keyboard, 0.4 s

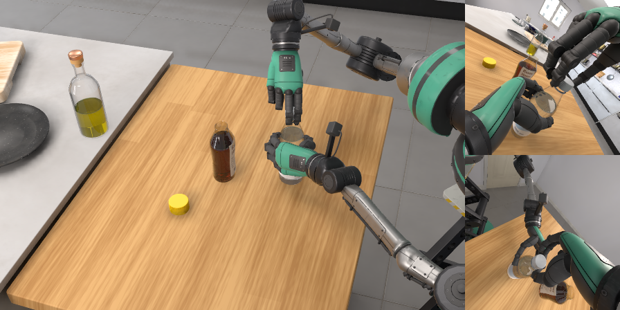R 98 819 1062, 0 100 1, -4 1 -100, 47, tips 15 16 124, 23 78 125, 6 77 125, -10 40 66, -22 39 59. L 100 904 1068, 9 34 94, 100 0 -10, 51, tips 15 -14 124, 21 -80 125, 4 -81 125, -12 -82 122, -28 -76 109. Camera 1028, -3 66 75, 100 5 0

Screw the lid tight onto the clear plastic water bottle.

R> x12 thumb 0 6 0 index 0 -6 0 middle 0 -8 0 L> x15
